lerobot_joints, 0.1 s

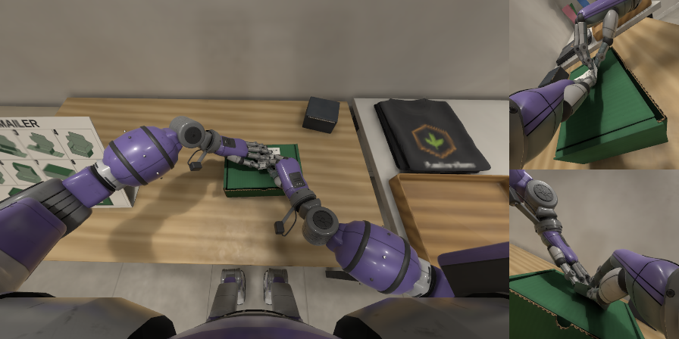R joints 9 40 -53 118 -62 -37 100, 369 -48 890, 57 36 -74, 76 11 64, 0, tips 16 43 124, 21 54 125, 5 52 125, -12 46 121. L joints 47 37 -58 94 71 -52 -40, 409 53 837, 2 -4 -100, -22 97 -5, 33, tips 55 -104 74, 26 -146 95, 5 -158 96, -17 -147 95. Torso joints 511. Base. Head 0 62. Camera 99 1 1387, 47 0 -88, 0 -100 0
{"right_j1.pos": 9.5, "right_j2.pos": 40.2, "right_j3.pos": -52.7, "right_j4.pos": 117.9, "right_j5.pos": -61.9, "right_j6.pos": -36.6, "right_j7.pos": 100.1, "right_grip.pos": 0, "right_thumb_x.pos": 15.6, "right_thumb_y.pos": 43.2, "right_thumb_z.pos": 123.8, "right_index_x.pos": 21.0, "right_index_y.pos": 53.8, "right_index_z.pos": 124.8, "right_middle_x.pos": 4.5, "right_middle_y.pos": 52.4, "right_middle_z.pos": 124.9, "right_ring_x.pos": -11.9, "right_ring_y.pos": 46.2, "right_ring_z.pos": 120.9, "left_j1.pos": 46.9, "left_j2.pos": 36.6, "left_j3.pos": -57.7, "left_j4.pos": 94.5, "left_j5.pos": 70.6, "left_j6.pos": -52.1, "left_j7.pos": -40.1, "left_grip.pos": 35, "left_thumb_x.pos": 55.2, "left_thumb_y.pos": -103.6, "left_thumb_z.pos": 74.3, "left_index_x.pos": 26.4, "left_index_y.pos": -145.6, "left_index_z.pos": 94.5, "left_middle_x.pos": 5.3, "left_middle_y.pos": -158.1, "left_middle_z.pos": 95.8, "left_ring_x.pos": -17.2, "left_ring_y.pos": -147.0, "left_ring_z.pos": 94.9, "t1.pos": 510.8, "forward.pos": 0.0, "left.pos": 0.0, "turn_left.pos": 0.0, "pan.pos": 0.0, "tilt.pos": 62.0}

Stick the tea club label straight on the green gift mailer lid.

{"right_j1.pos": 9.6, "right_j2.pos": 40.3, "right_j3.pos": -52.7, "right_j4.pos": 118.1, "right_j5.pos": -61.6, "right_j6.pos": -36.7, "right_j7.pos": 99.9, "right_grip.pos": 0, "right_thumb_x.pos": 16.5, "right_thumb_y.pos": 59.7, "right_thumb_z.pos": 116.9, "right_index_x.pos": 20.0, "right_index_y.pos": 41.2, "right_index_z.pos": 119.1, "right_middle_x.pos": 4.8, "right_middle_y.pos": 44.8, "right_middle_z.pos": 120.7, "right_ring_x.pos": -11.9, "right_ring_y.pos": 46.0, "right_ring_z.pos": 120.8, "left_j1.pos": 47.8, "left_j2.pos": 35.7, "left_j3.pos": -58.8, "left_j4.pos": 93.5, "left_j5.pos": 68.6, "left_j6.pos": -53.9, "left_j7.pos": -38.2, "left_grip.pos": 19, "left_thumb_x.pos": 55.7, "left_thumb_y.pos": -103.8, "left_thumb_z.pos": 73.6, "left_index_x.pos": 27.4, "left_index_y.pos": -142.6, "left_index_z.pos": 96.5, "left_middle_x.pos": 3.3, "left_middle_y.pos": -152.1, "left_middle_z.pos": 102.8, "left_ring_x.pos": -18.2, "left_ring_y.pos": -144.0, "left_ring_z.pos": 98.9, "t1.pos": 510.2, "forward.pos": 0.1, "left.pos": 0.0, "turn_left.pos": 0.0, "pan.pos": 0.0, "tilt.pos": 61.9}
